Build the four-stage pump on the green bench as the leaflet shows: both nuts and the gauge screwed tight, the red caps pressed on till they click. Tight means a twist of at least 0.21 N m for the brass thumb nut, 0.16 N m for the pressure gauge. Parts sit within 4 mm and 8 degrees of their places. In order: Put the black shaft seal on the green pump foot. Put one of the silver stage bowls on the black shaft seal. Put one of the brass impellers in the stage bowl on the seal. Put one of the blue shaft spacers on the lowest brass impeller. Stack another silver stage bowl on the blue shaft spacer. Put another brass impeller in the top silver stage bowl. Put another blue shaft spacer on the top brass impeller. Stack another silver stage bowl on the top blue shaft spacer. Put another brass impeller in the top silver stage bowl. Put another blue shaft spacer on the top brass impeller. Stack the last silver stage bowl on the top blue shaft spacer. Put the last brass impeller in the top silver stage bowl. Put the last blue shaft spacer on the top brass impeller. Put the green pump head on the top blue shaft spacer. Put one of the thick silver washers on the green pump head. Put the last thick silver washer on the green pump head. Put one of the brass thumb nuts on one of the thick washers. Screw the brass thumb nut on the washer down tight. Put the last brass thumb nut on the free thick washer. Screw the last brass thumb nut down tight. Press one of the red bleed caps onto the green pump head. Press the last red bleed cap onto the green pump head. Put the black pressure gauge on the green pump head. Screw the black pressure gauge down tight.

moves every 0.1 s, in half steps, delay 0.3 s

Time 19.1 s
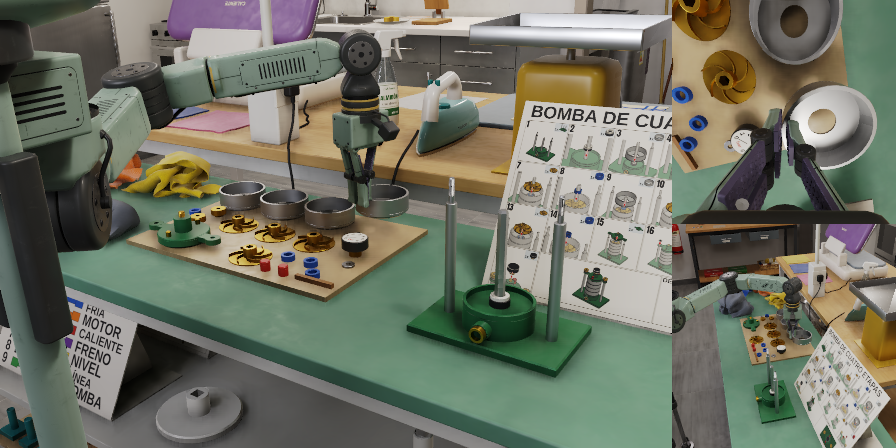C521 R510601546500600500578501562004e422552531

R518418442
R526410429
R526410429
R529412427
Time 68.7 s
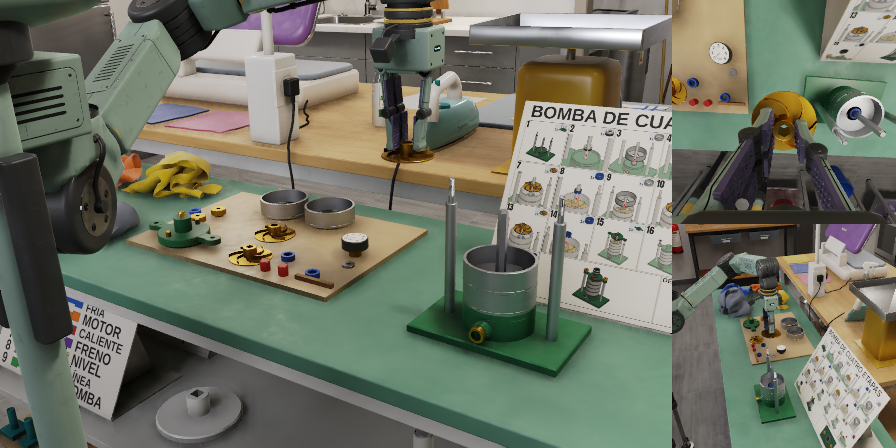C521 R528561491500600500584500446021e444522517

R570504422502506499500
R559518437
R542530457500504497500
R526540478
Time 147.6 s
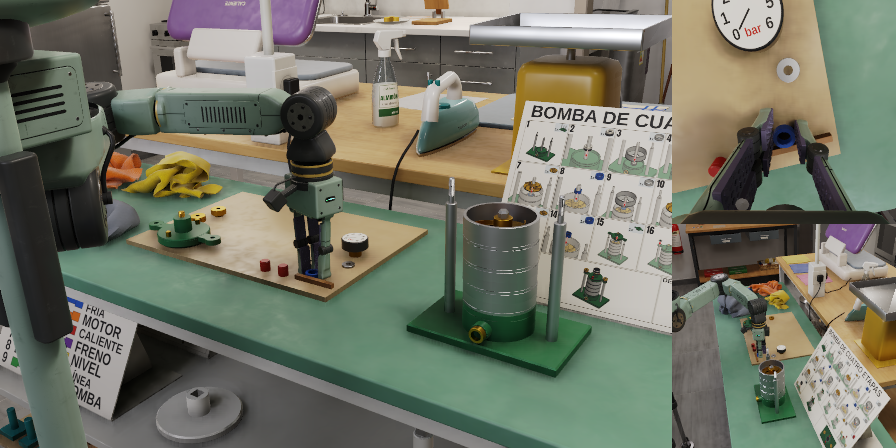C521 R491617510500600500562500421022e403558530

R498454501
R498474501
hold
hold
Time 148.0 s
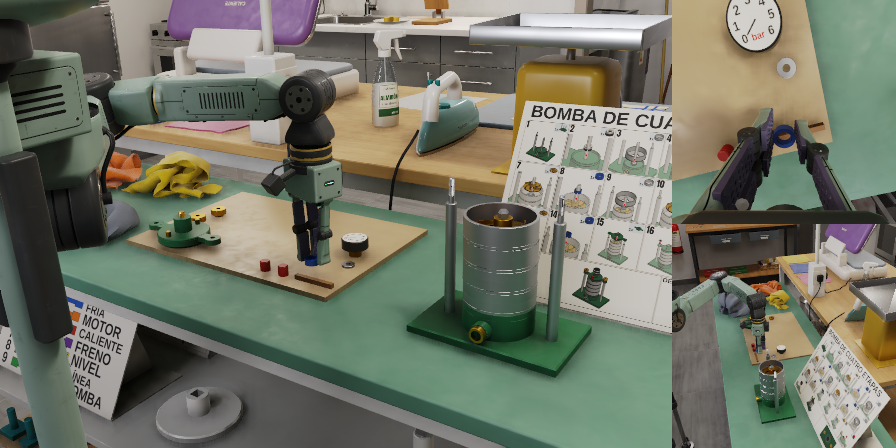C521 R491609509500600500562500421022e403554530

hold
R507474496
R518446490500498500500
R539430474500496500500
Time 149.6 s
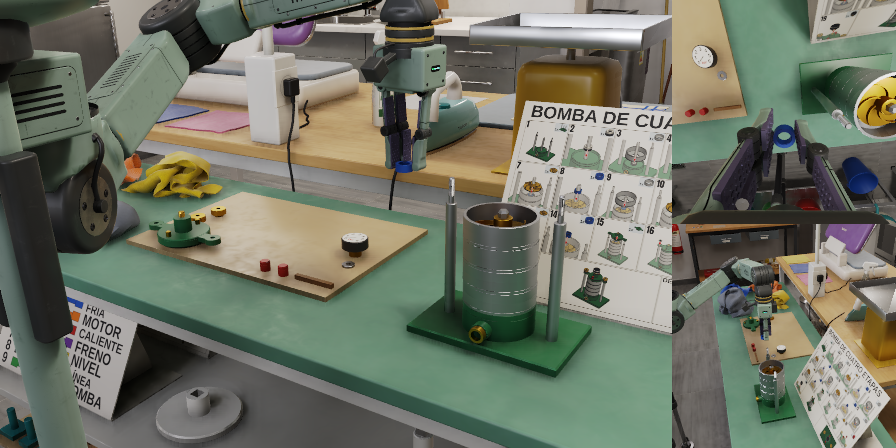C521 R527565485499600500574501433022e445527520

R590504439502490499500e583494437
R568522453502494496500
R545538469500496497500
R523548487
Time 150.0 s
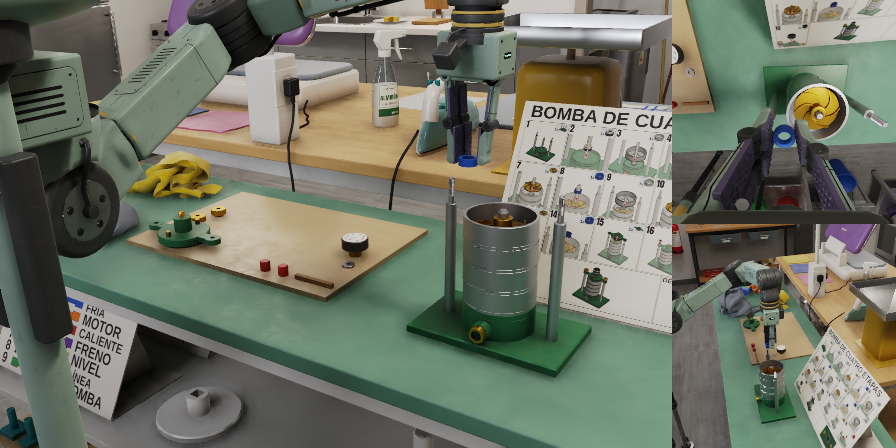C521 R547562472498600500579501438022e465523508

R510548496
R502532499
hold
hold
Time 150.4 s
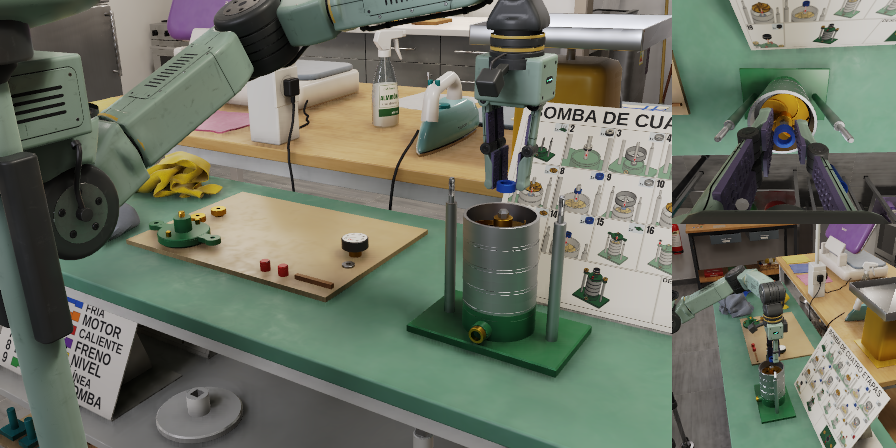C521 R556570466499600500580501440022e475526501

hold
R496506498
R492510497
R493514498
R497514500
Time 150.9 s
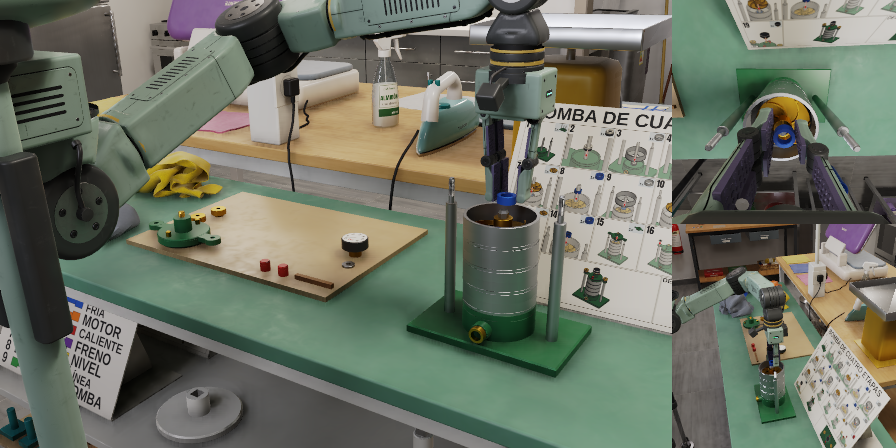C521 R556572466500600500580500440022e475528503

R498516501
R497514500
R497510500
hold
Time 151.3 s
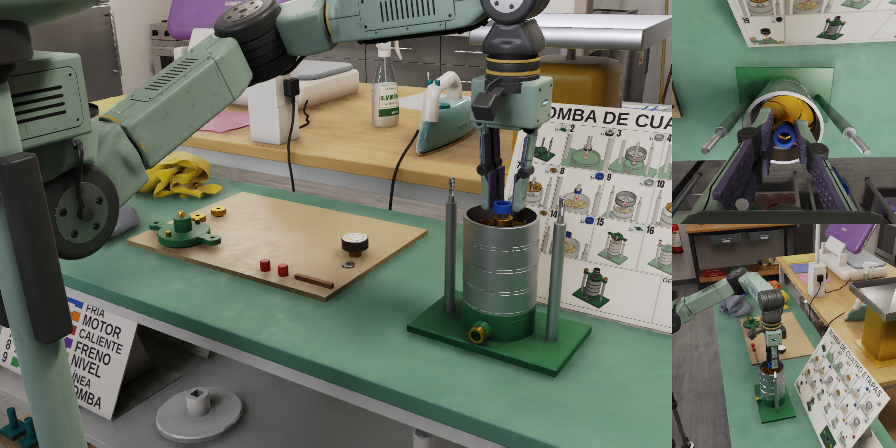C521 R554575465500600500580500440022e474529504

hold
hold
R498500501500500500515
R498500501500500500507
hold
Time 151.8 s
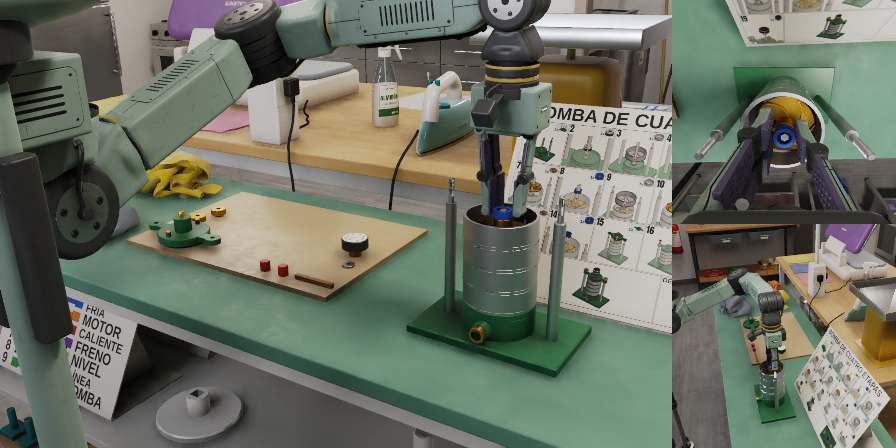C521 R554577465500600500580500440022e474529504

R499500498
hold
hold
hold
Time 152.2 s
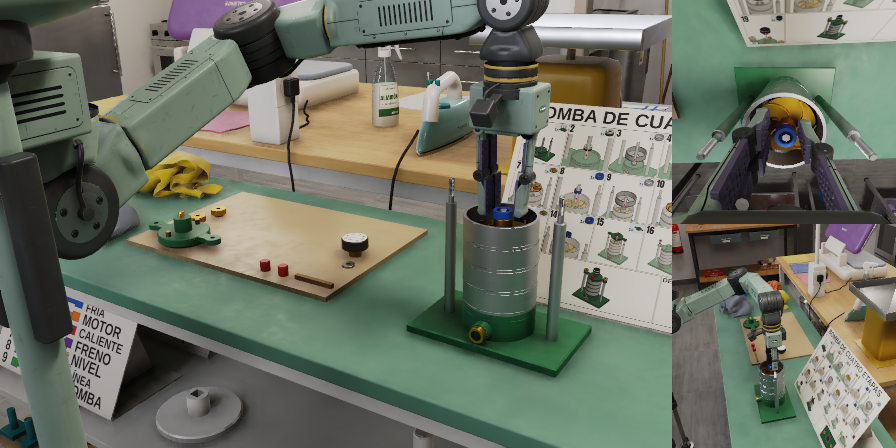C521 R554577465500600500580500441030e474529505

R500474500
R498446501500500500522
R482430513
R460434527
R435456547
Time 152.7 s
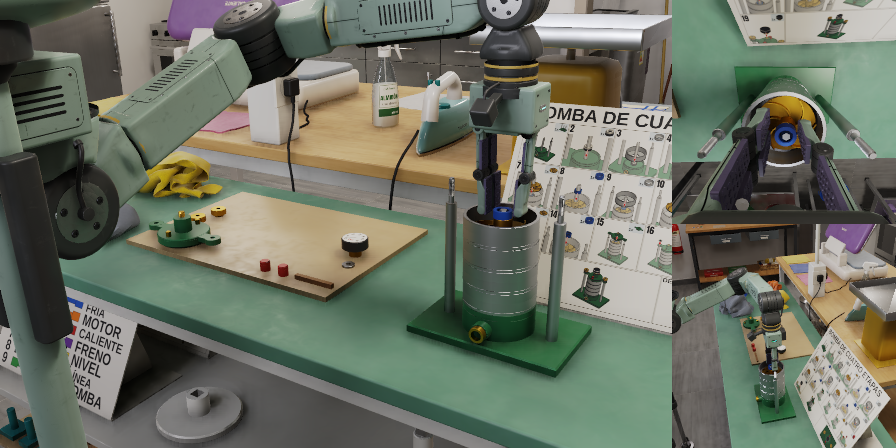C521 R554575465500600500580500440030e474529504

R418482559
R411500565
R411508565e406500548
R411514565500498503500
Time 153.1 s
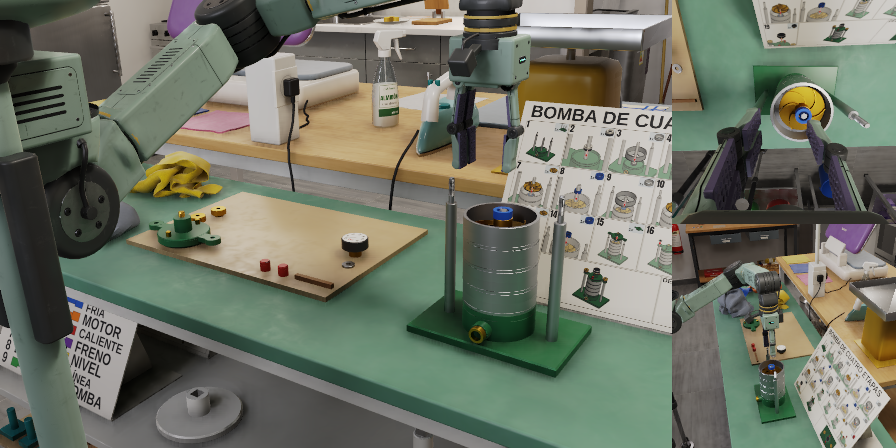C521 R546562471501600500580499440052e466523507

R412520564
R414526565
R415528564
R414526562
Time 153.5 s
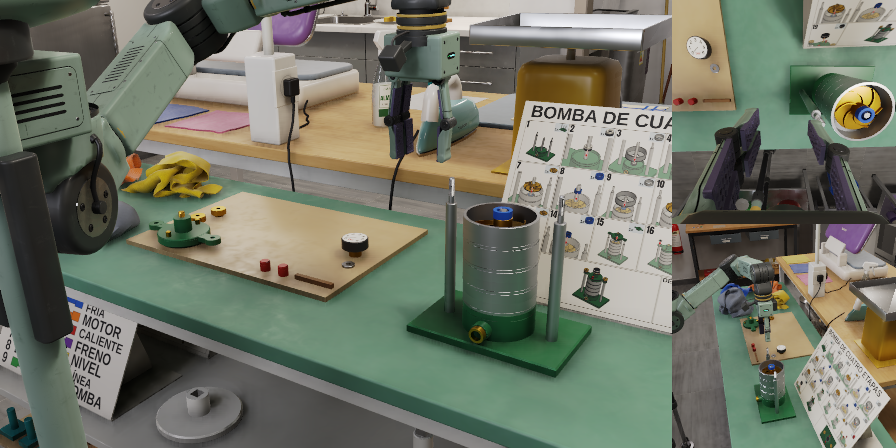C521 R527563484501600500581499441052e445523517

R411526562
R410528561
R410530561
R414526562e404528497
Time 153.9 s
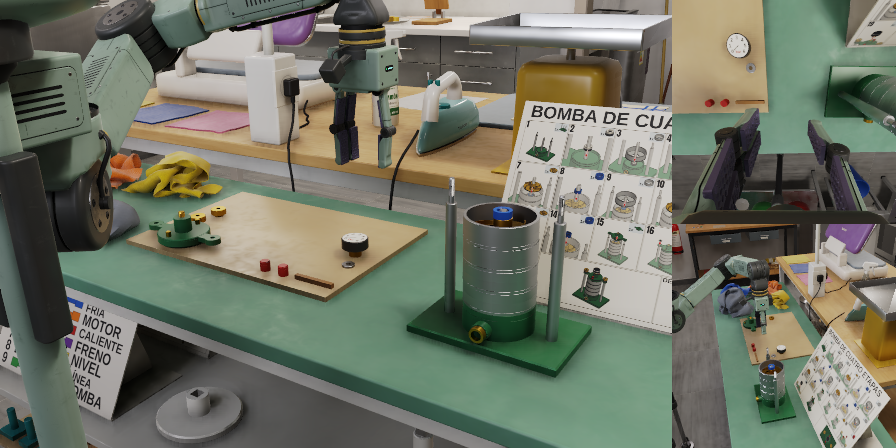C521 R508569498501600500581500441052e425529524

R417522563e403508484
R418524561501498502500e405500474
R414530562e405514474
R414532562e412524473
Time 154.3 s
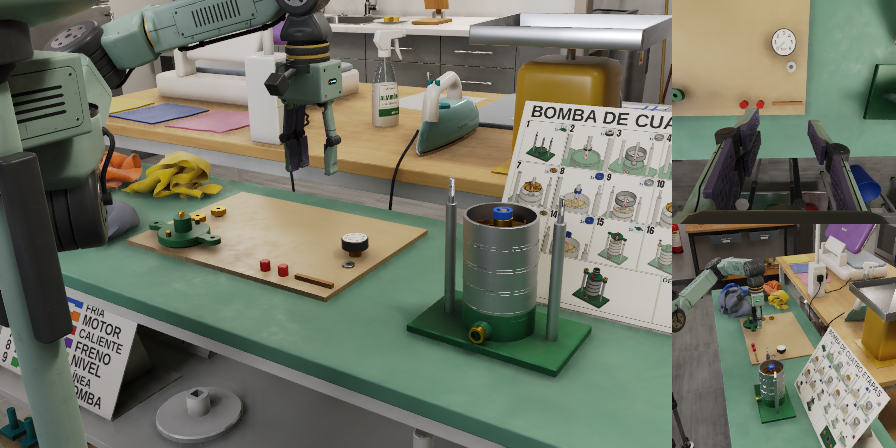C521 R489574511501600500581499441052e403537526

R414530562e416506462
R412530564e420504458
R415526561e431516464
R417524560
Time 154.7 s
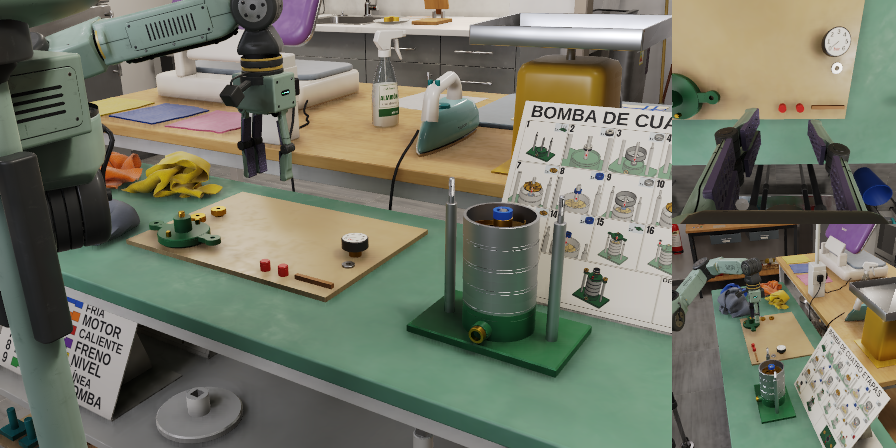C521 R474579522501600500581500442052e383539520

R420522557
R415524558
R416526556
R417528554
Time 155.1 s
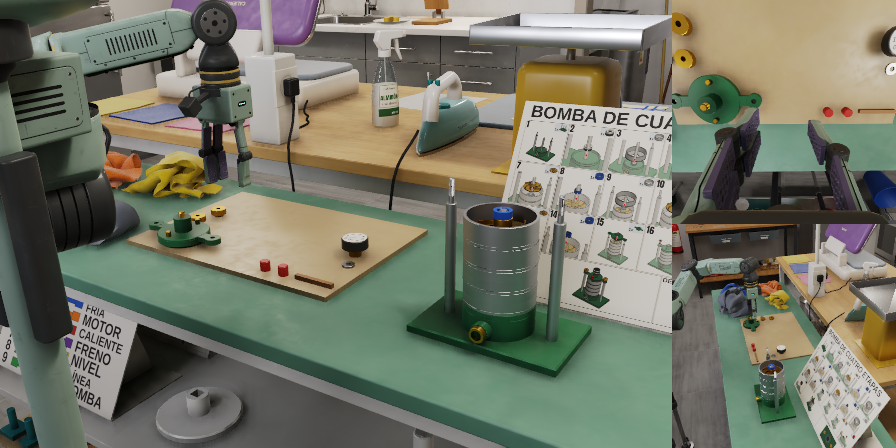C521 R455586536500600500581500442052e368543512

R427526551500498500500
R454532532
R481536514
R497526503
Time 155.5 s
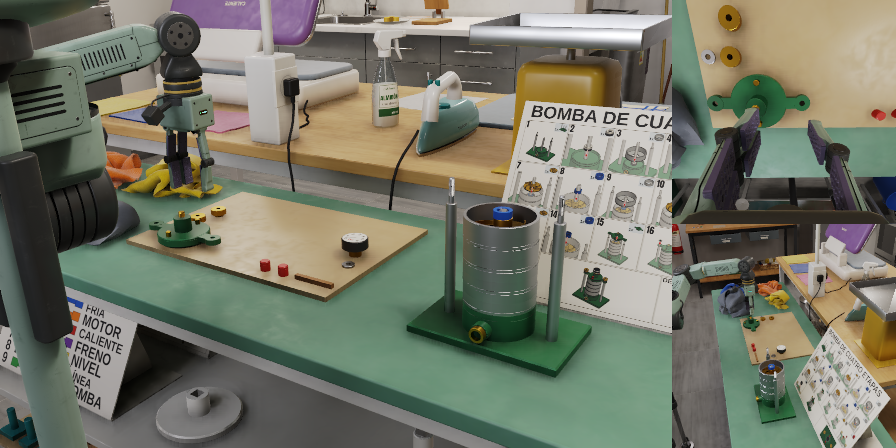C521 R435592549501600500581500442052e358550506

R500508500501500502500
hold
hold
R501522502
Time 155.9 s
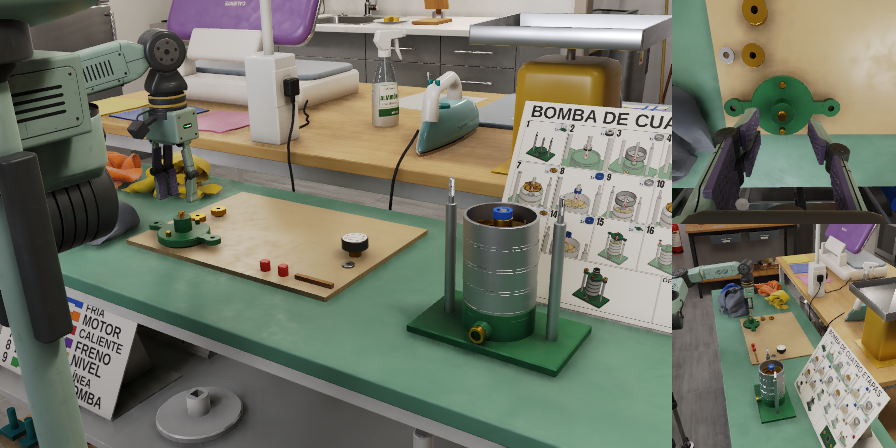C521 R429598553501600499582499442052e355554504

R501542502
R498550501
R498544501
R501536502
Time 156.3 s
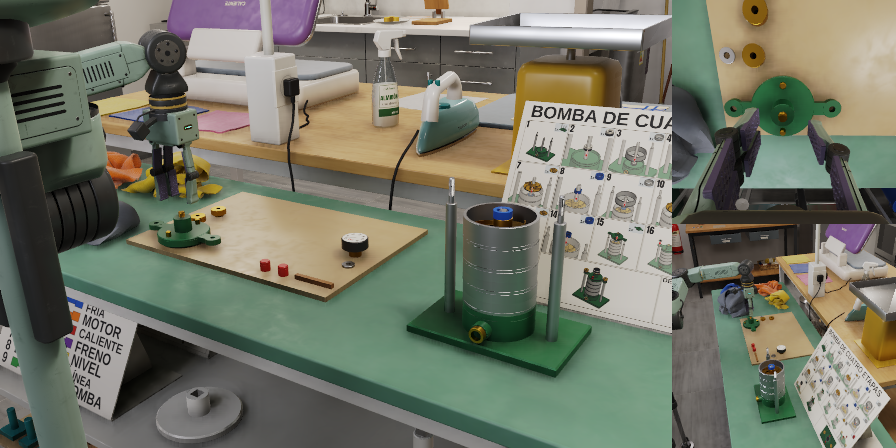C521 R429599554500600500582500442052e355554504

R501528502
hold
hold
R500500500
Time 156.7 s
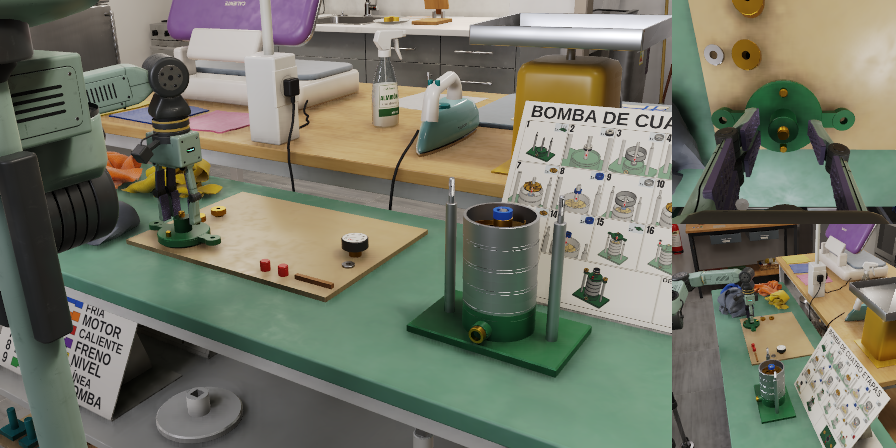C521 R429609554500600500582500442052e354559504

R500500500500500500460
R500500500500500500460
R500500500500500500460
R500500500500500500460
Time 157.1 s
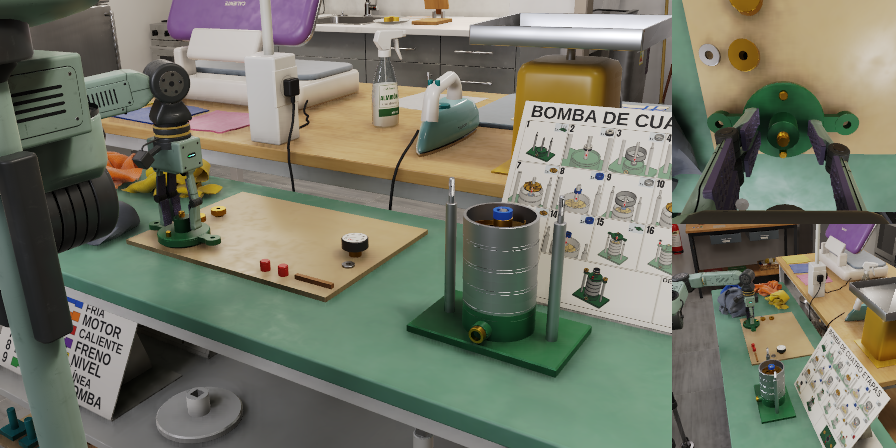C521 R429611554500600500582500442052e354560504

R500500500500500500463
hold
hold
hold
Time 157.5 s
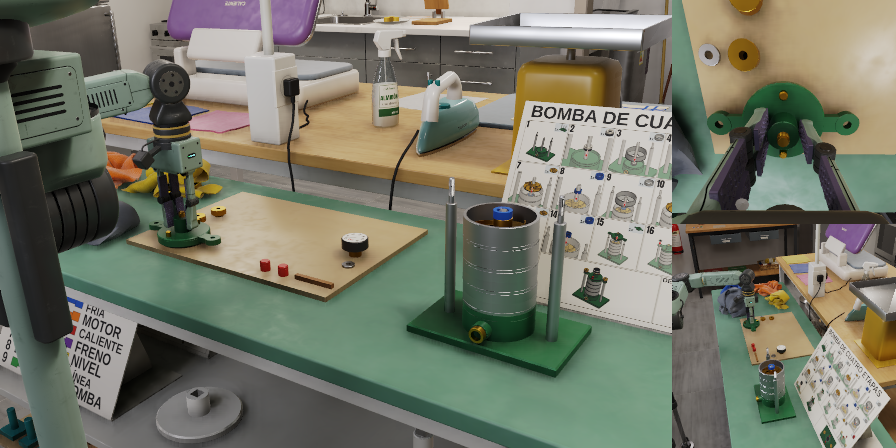C521 R429611554500600500582500442031e354560504

hold
hold
R498476501
R498452501
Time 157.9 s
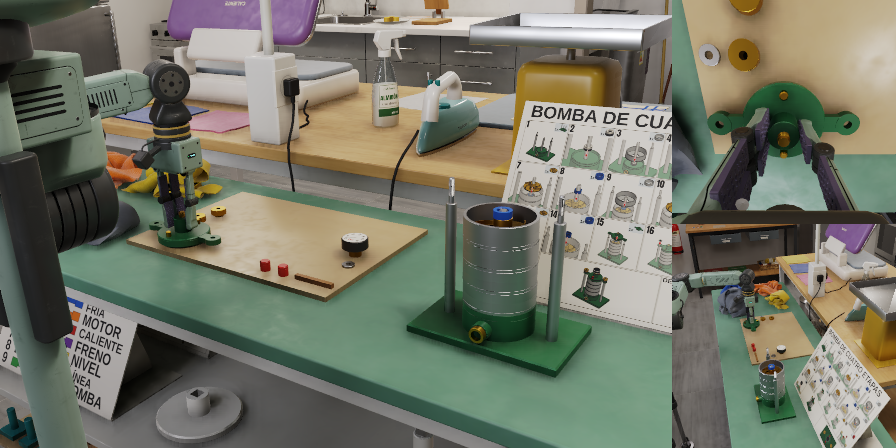C521 R429611554500600500582500442031e354560504

R500440500
R500446497
R502466499
R500486500
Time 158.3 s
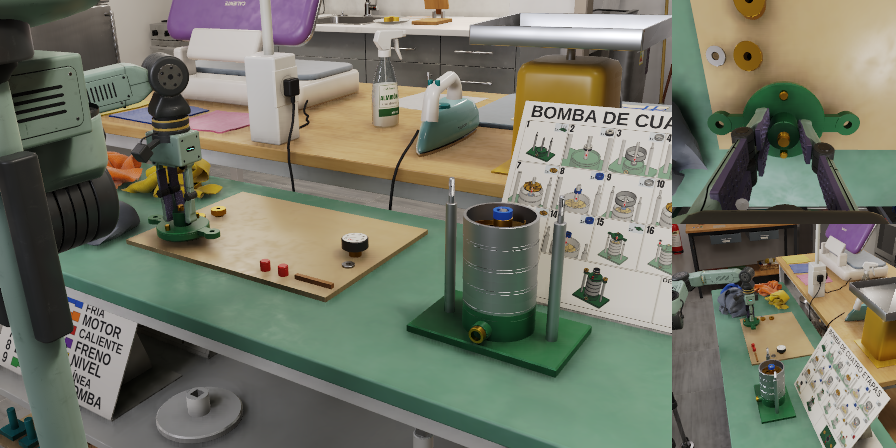C521 R428606554500600500582500442031e354558504

hold
hold
R508474493
R521450484
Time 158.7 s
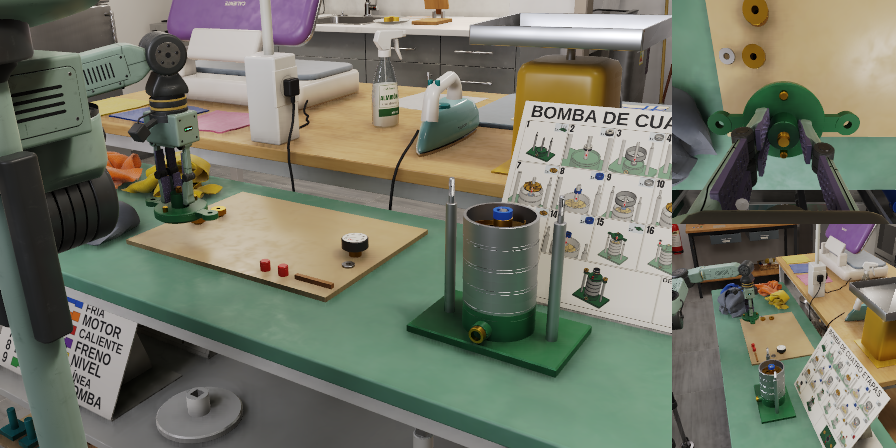C521 R429599554500600500582500442031e355554504

R549444468
R573454449e535458522
R588460439e541432517
R589460435e547430517
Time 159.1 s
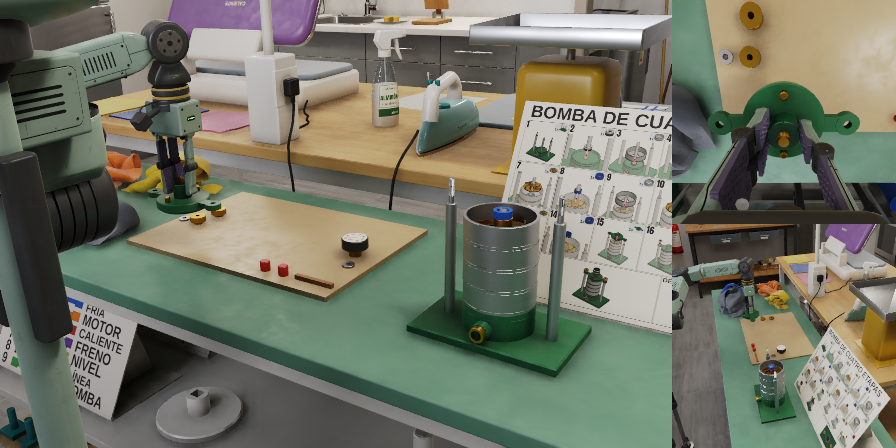C521 R430594553500600500582500442031e356551504

R589462435e555446523
R591466436499502498500e562466531
R588468439e566480535
R586466438e570476531
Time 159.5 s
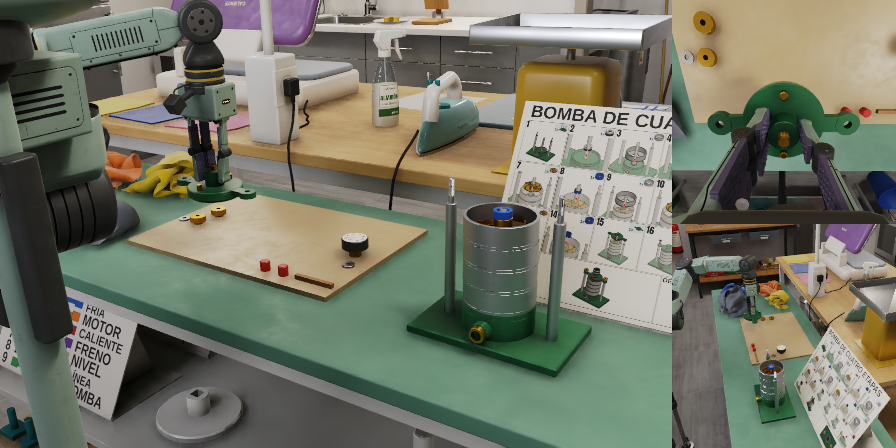C521 R450584539500600500582500442031e365539508

R586464435
R586464435
R588462433
R586462435e590474517
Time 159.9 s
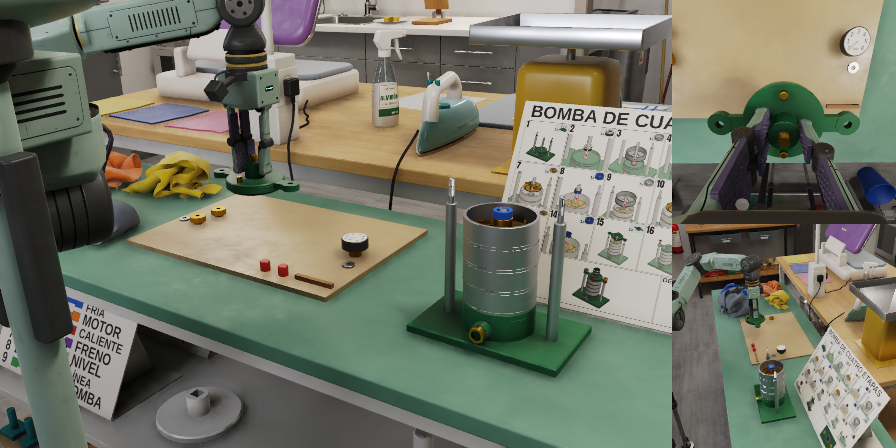C521 R467578527500600500581500442031e379533515

R585462436e598494523
R580462440500502500500e598500520
R580462440
R583460437e601486499
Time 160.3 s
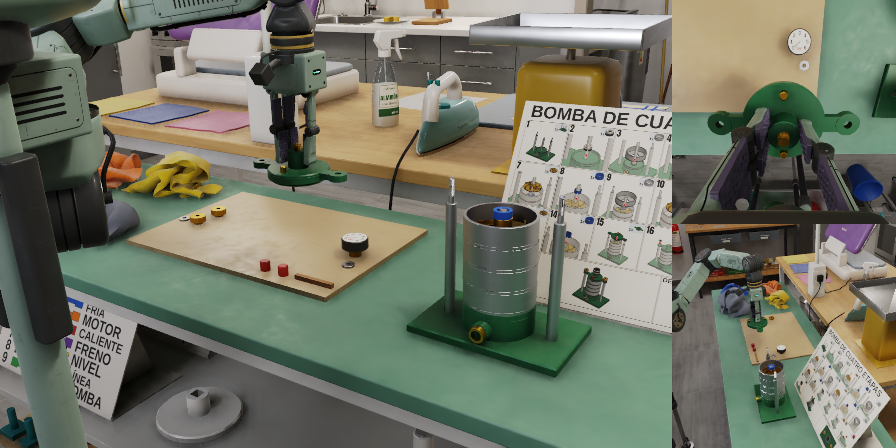C521 R488570511500600500581500442031e397525520

R583462437e604496497
R586464438e604488485
R589466438
R591470436
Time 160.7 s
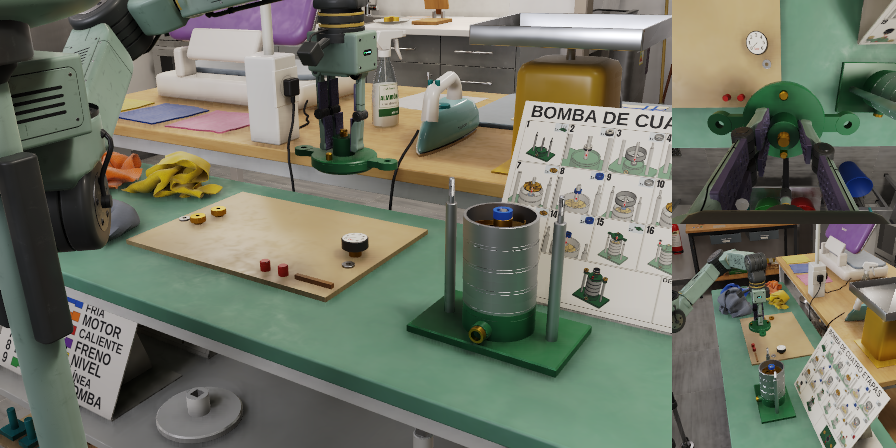C521 R506562498499600500581501441031e419523522

R589480435e605504469
R591488431e607514464
R591494434
R588492436
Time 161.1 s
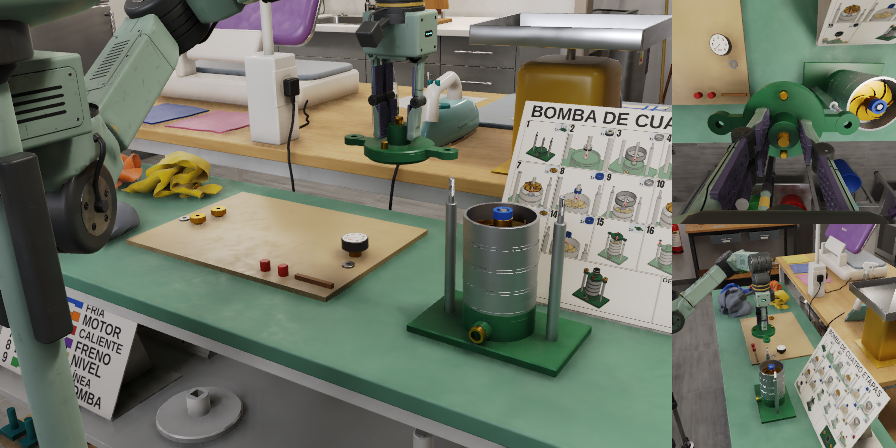C521 R525555485499600500581501441031e441520517

R582496439500502497500
R575506442
R546524465
R521534487
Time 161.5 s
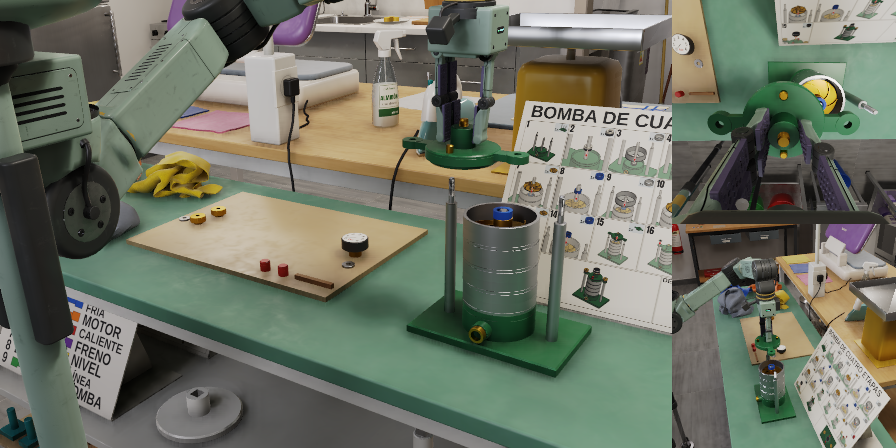C521 R544554470499600500581501441031e464521507

R506526500
hold
hold
hold
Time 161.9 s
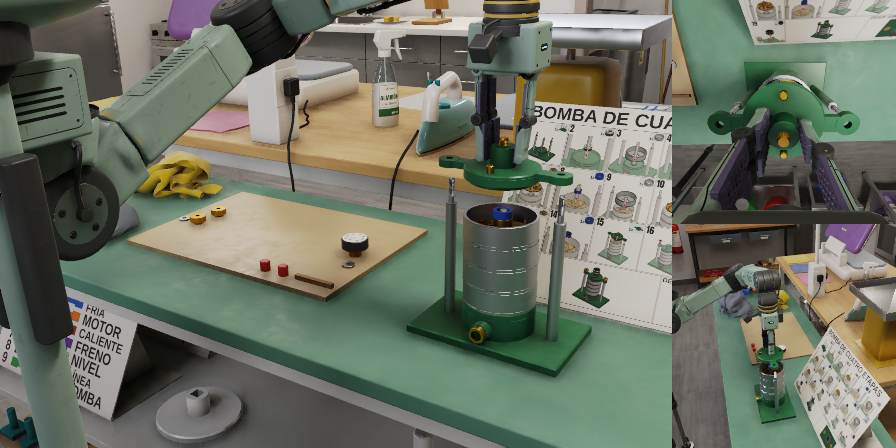C521 R553559463500600500580500440031e474523500

hold
R503504500
R506512498
R506514498
R503510497
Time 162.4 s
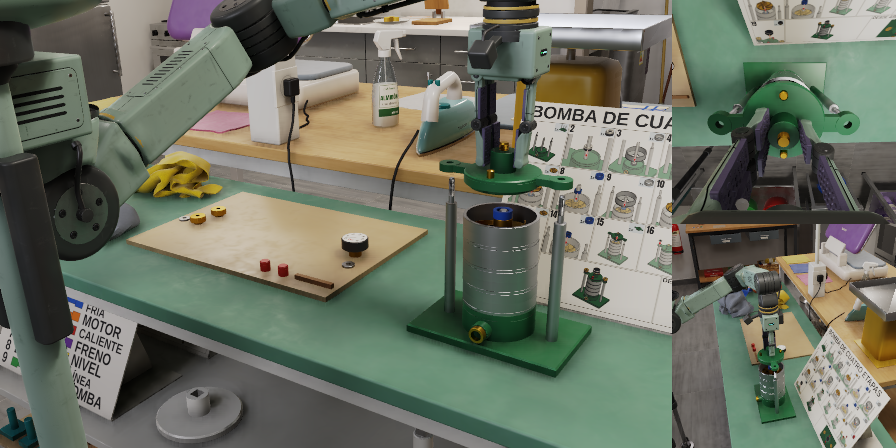C521 R553560464500600500580500440031e474524501

R502510499
R500510500
hold
R501502502
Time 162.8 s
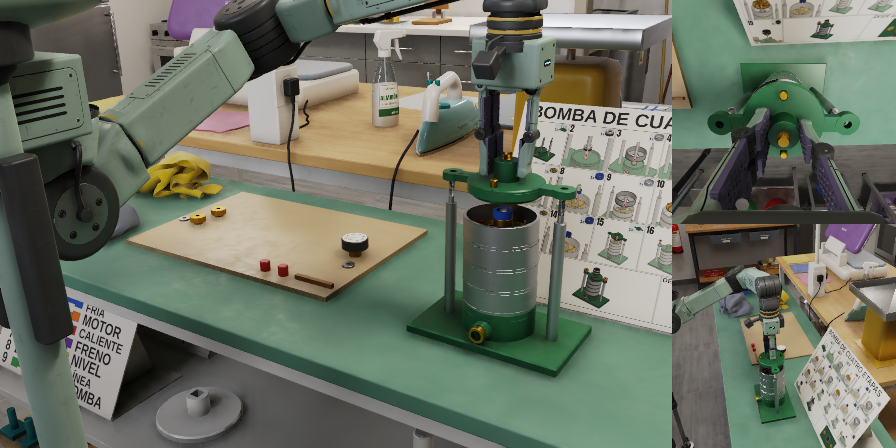C521 R554563463500600500580500440031e475525501

hold
hold
R503516500
R503532500
R503534500
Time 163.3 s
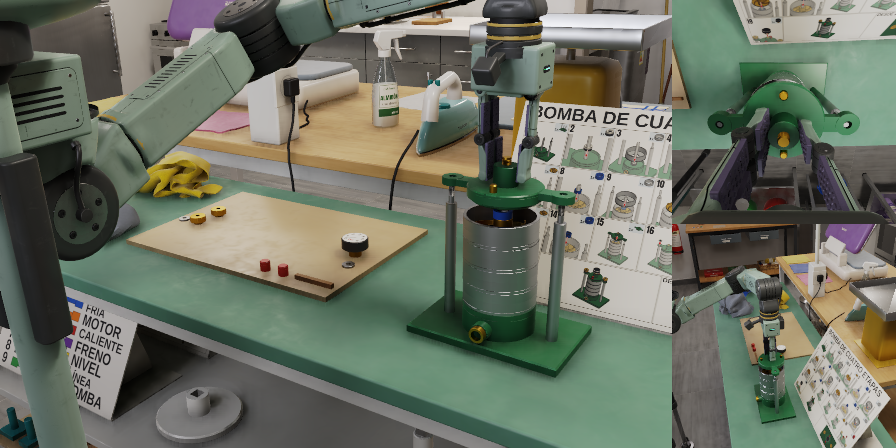C521 R554565463500600500580500440031e475526501

R501524502
R501512502
hold
R503510500
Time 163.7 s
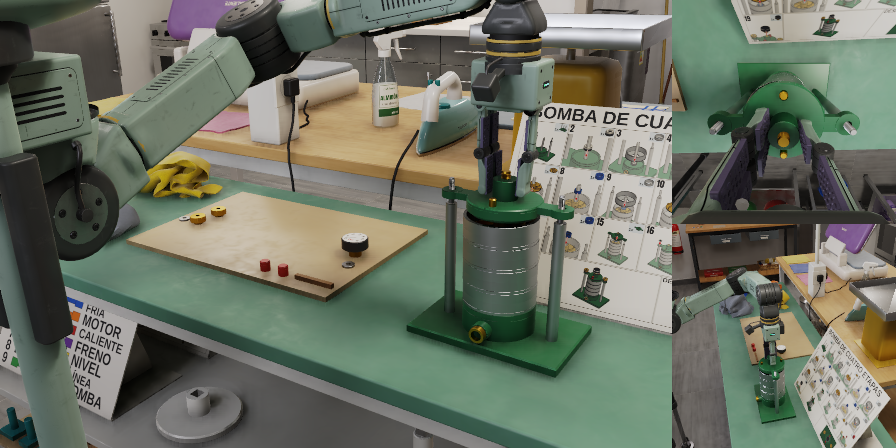C521 R554570463499600500580500440031e475528503

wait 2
R503514500
R503518500
R503520500
R504524502
hold
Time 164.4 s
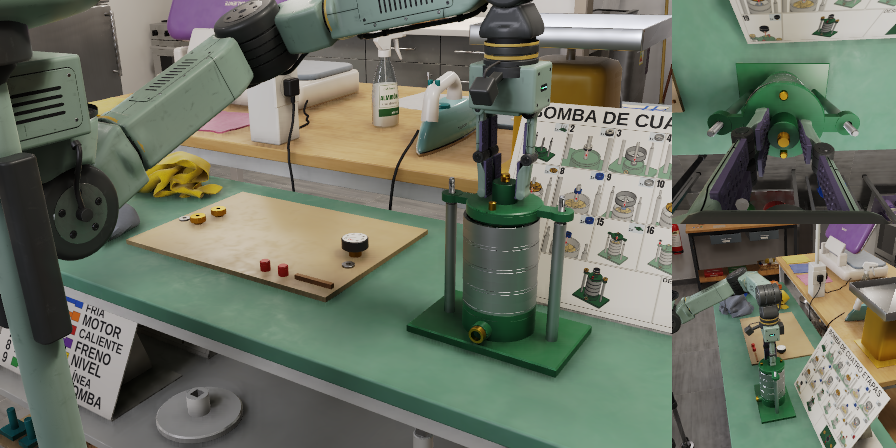C521 R554570463501600499580499440031e475529503

R506522500
hold
hold
R506524500501500502515
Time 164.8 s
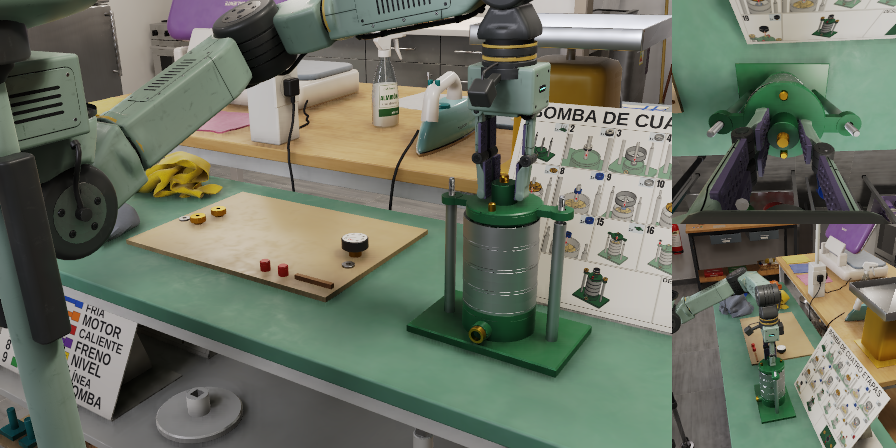C521 R553571463501600499580499440031e474529504

hold
hold
hold
hold
hold
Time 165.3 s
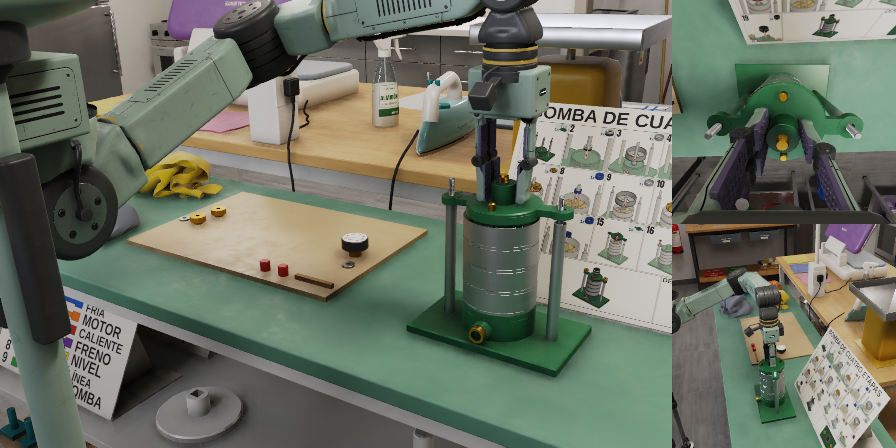C521 R554572463501600500580499440035e475530504

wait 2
R498502501
R498496501
R497490503
R497486500
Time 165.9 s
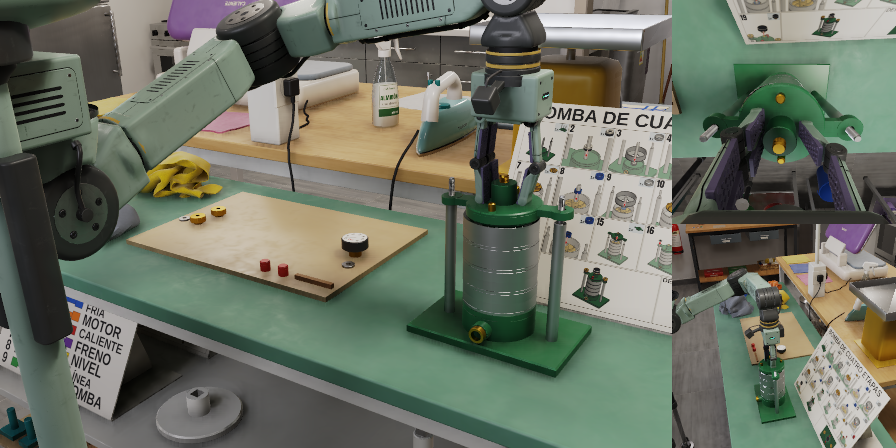C521 R554573463501600500580499440044e475530503

R497490500
hold
hold
R500500500501500502460
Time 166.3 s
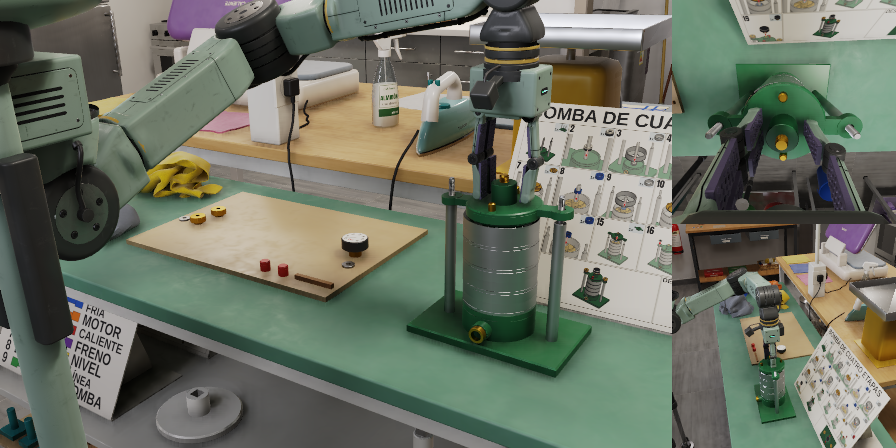C521 R554571463501600500580499440046e475529503

R500500500501500502460
R500500500500500500460
R500500500500500500460
R500500500500500500465
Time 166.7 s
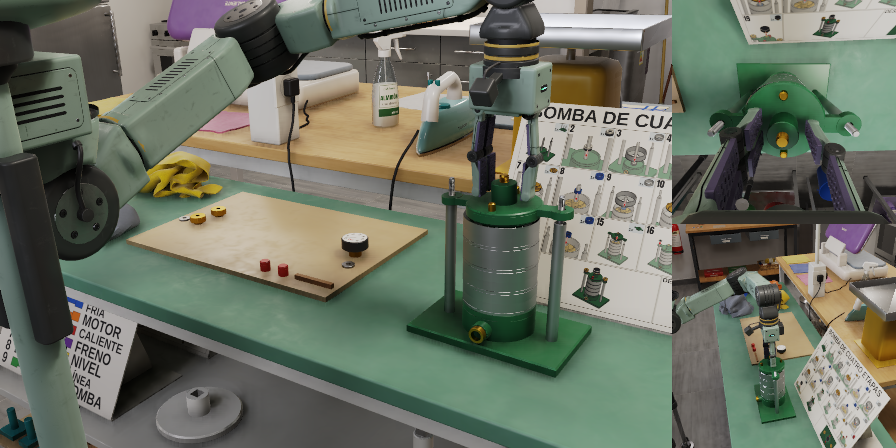C521 R554570463500600500580500440046e475528503

hold
hold
hold
hold
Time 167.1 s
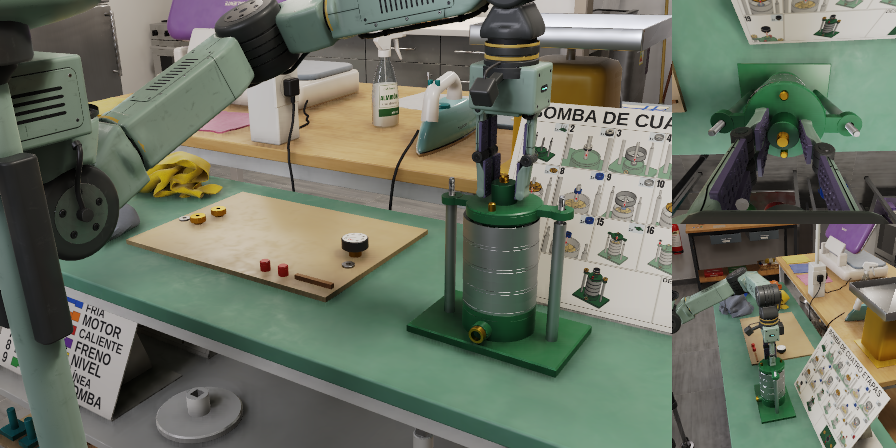C521 R554570463500600501580500440032e475528503

hold
R498498501
R496494501
R494494502
R496498501
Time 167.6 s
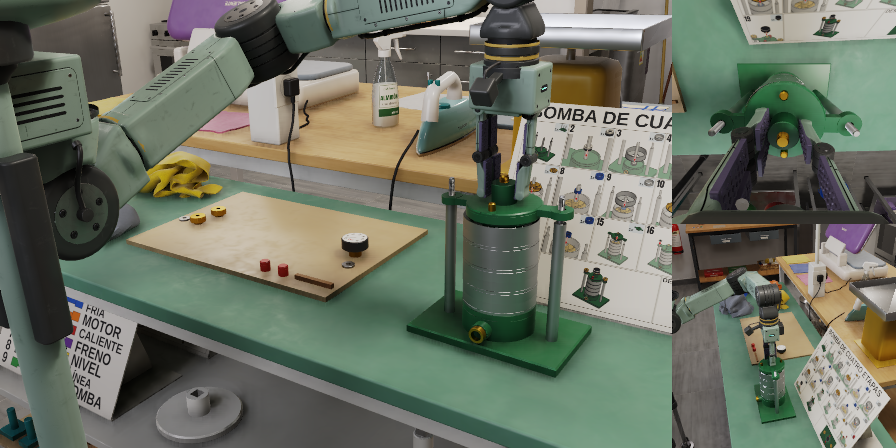C521 R554570463500600500580500440031e475528503

R497504503
R498508501
R498508501
R498510501
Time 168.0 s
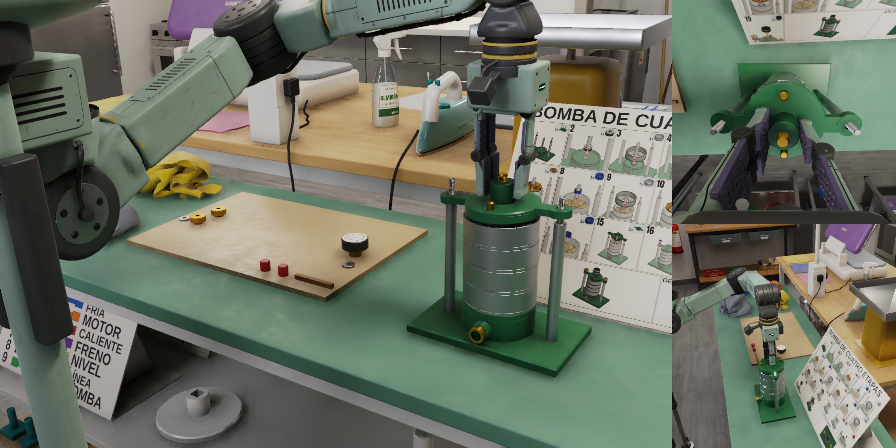C521 R553570464501600500580500440031e474528504

R498512501
R497512500
R497512500
hold
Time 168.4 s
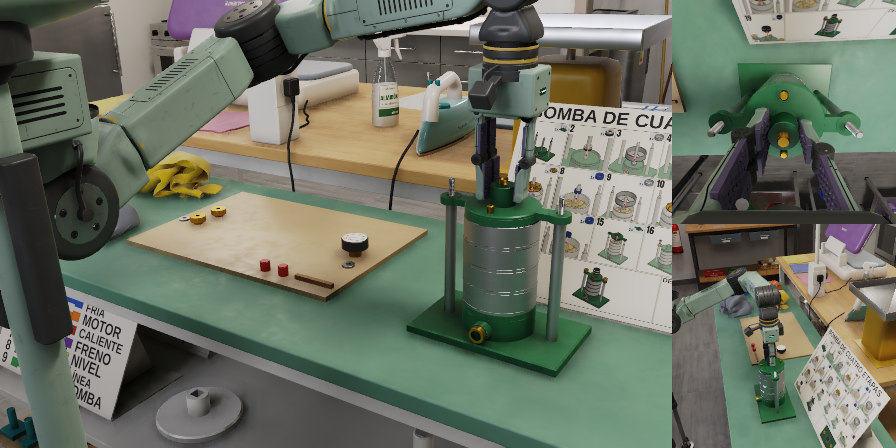C521 R553571463500600501580500440031e474529503

R497512500498500501500
hold
hold
R499508498
R502506499498500501515
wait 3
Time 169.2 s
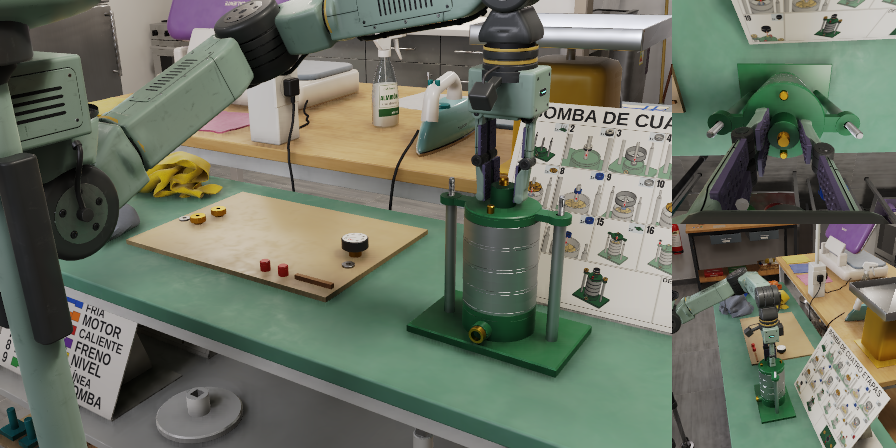C521 R553571463500600501580500441031e475529503

hold
hold
R500472500
R495446504500498500492
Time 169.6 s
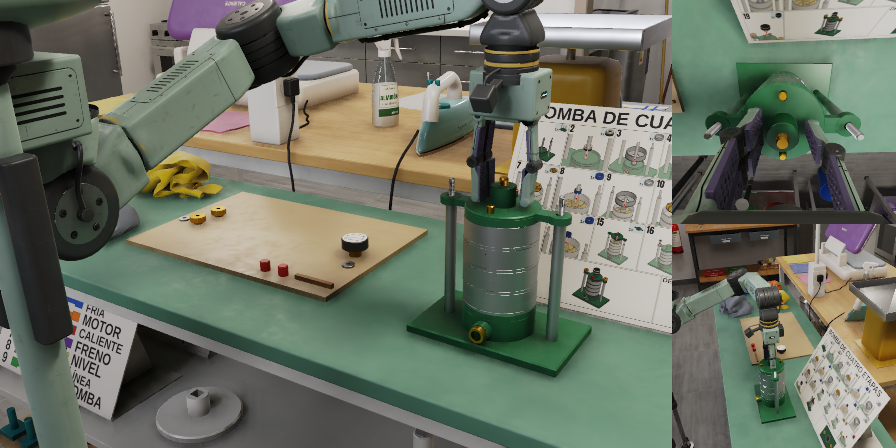C521 R553572463500600500580500441046e475529503

R480438523500494500500
R462448547500490500500
R443472569500486500500
R431494579500484500500e417488551
